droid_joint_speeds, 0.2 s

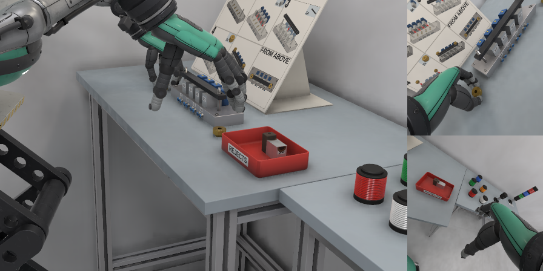R joints 86 73 -66 142 -114 81 -121, 410 -170 187, 0 0 -100, 99 17 0, 96, tips 15 -12 123, 21 106 124, 4 106 125, -13 107 122, -28 104 102. L joints 107 126 -116 122 76 -39 -2, 327 491 16, 0 0 -100, -100 0 0, 20, tips 15 -30 124, 23 -65 125, 6 -65 125, -10 -40 59, -21 -39 54. Torso joints 216. Camera 410 -1021 466, 1 93 -36, 100 -1 2

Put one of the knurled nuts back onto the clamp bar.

[0.00, 0.00, 0.00, 0.00, 0.00, 0.00, 0.00, 0.00, 0.000, 0.000, 0.000, 0.000, 0.000, 0.000, 0.000, 0.000, 0.000, 0.000, 0.000, 0.000, 0.000, 0.000, 0.000, -0.02, 0.03, 0.11, 0.05, 0.05, -0.09, 0.00, 0.94, 0.000, 0.000, 0.000, 0.000, 0.000, 0.000, 0.000, 0.000, 0.000, 0.000, 0.000, 0.000, -0.002, -0.005, -0.005, 0.000]
